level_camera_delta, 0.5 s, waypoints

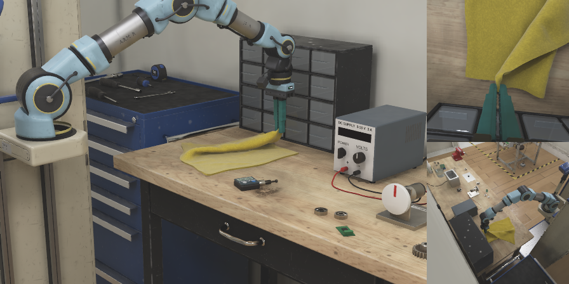R 190 536 2012, 2 100 2, -68 0 74, 3. Camera 1501, 0 28 96, 100 1 0

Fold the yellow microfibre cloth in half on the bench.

R525520470500500500501
